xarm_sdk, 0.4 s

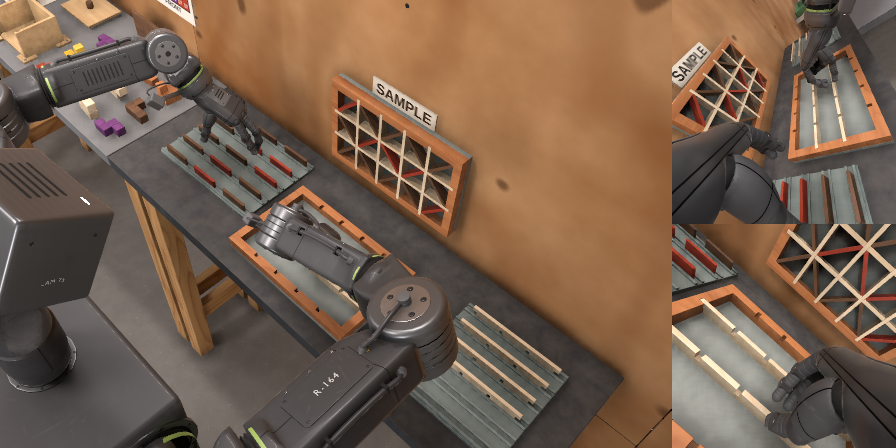R 501 80 46, -8 6 -100, 100 6 -7, 10, tips 13 29 105, 18 53 105, 4 52 102, -9 33 55, -17 33 50. L 528 331 143, 0 0 -100, -50 86 0, 81, tips 13 11 103, 20 -89 104, 6 -90 105, -8 -33 56, -18 -33 50. Base. Camera 41 -435 995, 45 45 -78, 71 -70 0
right.set_servo_cartesian([501.1, 80.4, 45.9, -175.9, -3.9, 93.2])
right.set_gripper_position(108)
right.move_thumb(13.1, 29.4, 104.6)
right.move_index(18.3, 52.7, 104.6)
right.move_middle(3.7, 51.7, 102.2)
right.move_ring(-8.5, 33.4, 55.2)
right.move_little(-17.4, 32.8, 50.0)
left.set_servo_cartesian([527.8, 330.8, 142.7, -179.8, 0.0, -149.8])
left.set_gripper_position(850)
left.move_thumb(12.7, 10.6, 103.2)
left.move_index(19.7, -89.0, 104.3)
left.move_middle(5.5, -89.5, 105.2)
left.move_ring(-8.4, -33.4, 55.7)
left.move_little(-18.2, -32.7, 50.0)
base.move(0.0, 0.0, 0.0)

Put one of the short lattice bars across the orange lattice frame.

right.set_servo_cartesian([513.8, -22.7, 60.4, -176.8, -2.3, 92.5])
right.set_gripper_position(162)
right.move_thumb(13.1, 24.9, 104.6)
right.move_index(18.8, 53.2, 105.1)
right.move_middle(4.7, 53.3, 104.2)
right.move_ring(-8.6, 33.5, 54.8)
right.move_little(-17.7, 32.8, 50.3)
left.set_servo_cartesian([527.9, 330.0, 142.8, -179.9, 0.0, -149.8])
left.move_thumb(12.6, 10.4, 103.3)
left.move_index(19.2, -89.1, 104.2)
left.move_ring(-8.5, -33.5, 55.6)
left.move_little(-17.9, -32.8, 50.4)
base.move(0.1, 0.1, 0.0)
